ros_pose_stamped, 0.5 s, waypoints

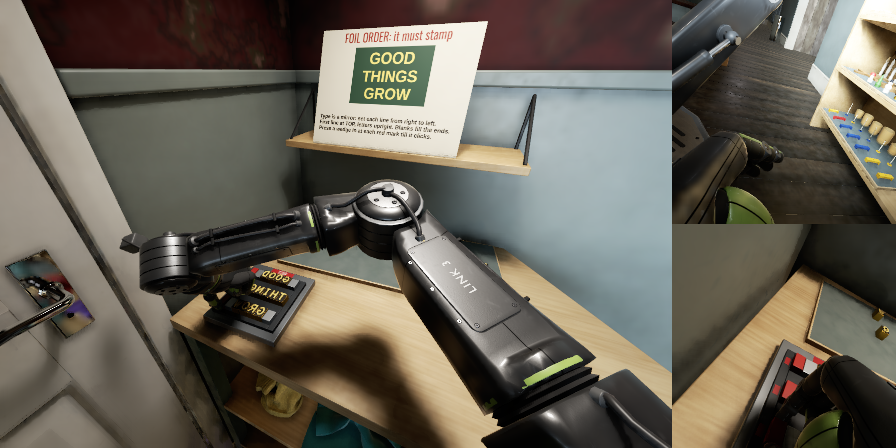R 545 0 891, 16 14 -98, 67 -74 0, 10, tips 16 29 124, 15 63 125, 6 45 63, -10 43 56, -22 42 51. L -62 381 401, -65 51 -56, 66 75 -7, 96, tips 15 12 123, 21 -106 124, 4 -106 125, -13 -107 122, -28 -104 102. Base. Head -26 31. Camera 102 -38 1297, 77 -38 -51, -44 -90 0
right_pose: {position: {x: 0.5446, y: -0.0003, z: 0.8914}, orientation: {x: -0.929, y: -0.356, z: -0.098, w: 0.036}}
right_gripper: {position: 0.0096}
right_thumb: {thumb_x: 0.0157, thumb_y: 0.0293, thumb_z: 0.1239}
right_index: {index_x: 0.0153, index_y: 0.0626, index_z: 0.1253}
right_middle: {middle_x: 0.0065, middle_y: 0.0452, middle_z: 0.0628}
right_ring: {ring_x: -0.0103, ring_y: 0.0431, ring_z: 0.0561}
right_little: {little_x: -0.0220, little_y: 0.0417, little_z: 0.0511}
left_pose: {position: {x: -0.0624, y: 0.3811, z: 0.4008}, orientation: {x: -0.325, y: -0.822, z: -0.136, w: 0.447}}
left_gripper: {position: 0.0960}
left_thumb: {thumb_x: 0.0150, thumb_y: 0.0120, thumb_z: 0.1231}
left_index: {index_x: 0.0211, index_y: -0.1057, index_z: 0.1242}
left_middle: {middle_x: 0.0040, middle_y: -0.1062, middle_z: 0.1253}
left_ring: {ring_x: -0.0126, ring_y: -0.1069, ring_z: 0.1215}
left_little: {little_x: -0.0282, little_y: -0.1044, little_z: 0.1022}
base: {forward: 0.0000, left: 0.0000, turn_left: 0.000}
head: {pan: -0.452, tilt: 0.535}

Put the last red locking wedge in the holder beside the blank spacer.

right_pose: {position: {x: 0.5436, y: -0.0001, z: 0.8885}, orientation: {x: -0.929, y: -0.356, z: -0.097, w: 0.036}}
right_gripper: {position: 0.0231}
right_thumb: {thumb_x: 0.0150, thumb_y: 0.0203, thumb_z: 0.1246}
right_index: {index_x: 0.0153, index_y: 0.0735, index_z: 0.1251}
right_middle: {middle_x: 0.0065, middle_y: 0.0452, middle_z: 0.0689}
right_ring: {ring_x: -0.0103, ring_y: 0.0411, ring_z: 0.0591}
right_little: {little_x: -0.0221, little_y: 0.0407, little_z: 0.0542}
left_pose: {position: {x: -0.0626, y: 0.3811, z: 0.4007}, orientation: {x: -0.325, y: -0.822, z: -0.137, w: 0.447}}
